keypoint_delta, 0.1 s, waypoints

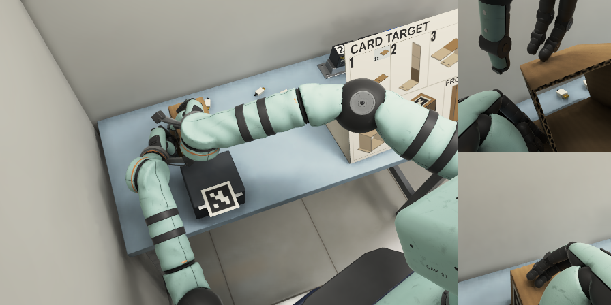R -139 763 525, -60 76 23, 43 7 90, 36, tips 13 15 104, 18 63 105, 3 64 105. L -157 859 522, 33 86 40, 43 24 -87, 0, tips 18 -37 67, 14 -42 105, 5 -37 63. Base. Camera 872, -2 87 49, 100 2 0

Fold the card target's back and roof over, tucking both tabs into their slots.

R499502503496499494500501502t500501500i500500500m499504501 L500498502500500500500500500t500500500i498496500m500500500 B500500500
